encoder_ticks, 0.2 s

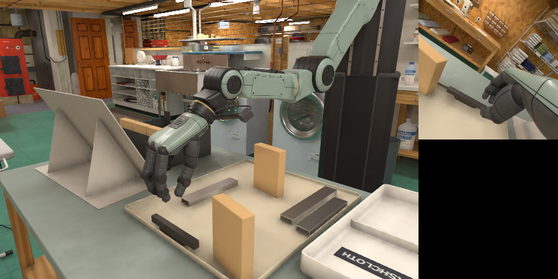R joints 24 38 59 -1 -51 1, 796 -308 90, 13 -7 -99, 89 -42 15, 18, tips 19 38 149, 31 75 150, 8 75 149, -13 48 80. Torso joints 738. Base. Camera 1277 37 370, -85 -45 -28, -46 89 -2
2325,2480,2717,2031,1465,2064,18,19,38,149,31,75,150,8,75,149,-13,48,80,738,0,0,2048

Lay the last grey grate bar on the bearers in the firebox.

2310,2520,2605,2081,1554,1998,18,19,38,149,31,75,150,8,75,149,-13,48,80,738,0,0,2048
